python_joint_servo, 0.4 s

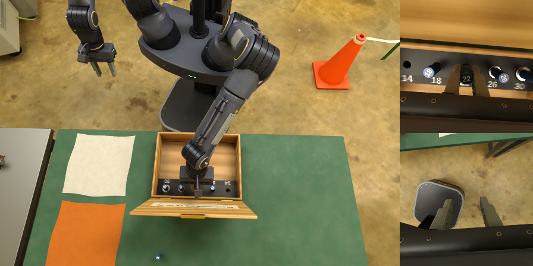R joints -30 6 -23 122 -20 47 -3, 376 -198 213, 16 6 -99, 38 -93 0, 45. L joints 8 48 5 82 -46 40 47, 609 273 74, 26 10 -96, 37 -93 0, 17. Torso joints 530. Base. Camera 745 353 1002, -34 -16 -93, -40 91 -1
right.servo_j([-0.523, 0.106, -0.398, 2.127, -0.358, 0.820, -0.051])
right.gripper.move(0.045)
left.servo_j([0.144, 0.844, 0.091, 1.430, -0.800, 0.696, 0.825])
left.gripper.move(0.017)
torso.move(0.530)
base.move(0.000, 0.000, 0.000)

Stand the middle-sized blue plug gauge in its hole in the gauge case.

right.servo_j([-0.524, 0.104, -0.397, 2.126, -0.358, 0.823, -0.051])
left.servo_j([0.160, 0.864, 0.106, 1.427, -0.829, 0.689, 0.844])
left.gripper.move(0.032)
